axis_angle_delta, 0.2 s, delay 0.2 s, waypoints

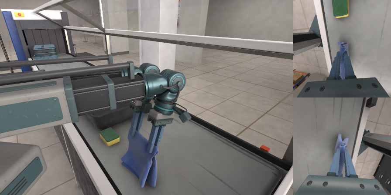R 296 -568 134, -22 22 -95, -69 65 31, 12. L 376 -490 133, -22 21 -95, 69 -65 -30, 10. Camera -139 -611 529, 90 13 -42, 13 -99 -1

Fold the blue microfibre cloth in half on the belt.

right position: 0.2 -0.2 0.0; rotation: -0.37 -0.92 0.11 0.2; gripper: 0.9
left position: 0.2 -0.1 0.0; rotation: -0.48 -0.71 0.51 0.1; gripper: 0.7
